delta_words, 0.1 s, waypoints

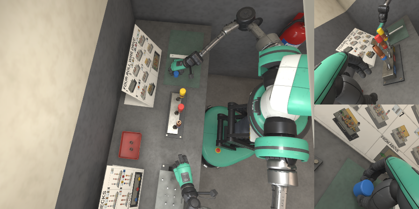R 64 1230 581, 0 100 1, -99 0 13, 26, tips 15 25 124, 24 65 125, 6 66 126, -10 41 59, -21 39 53. L 77 1073 21, -10 91 40, 19 41 -89, 40, tips 15 -19 124, 24 -74 126, 6 -74 125, -10 -40 66, -22 -39 60. Base. Camera 1281, -5 96 29, 100 5 0

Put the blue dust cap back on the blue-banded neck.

R up 76 near 2 tipaway 0 close 15t502521494i498490497m500490496r500501498l500501499 L right 0t500500500m500500500r500500500l500500500 B500500500
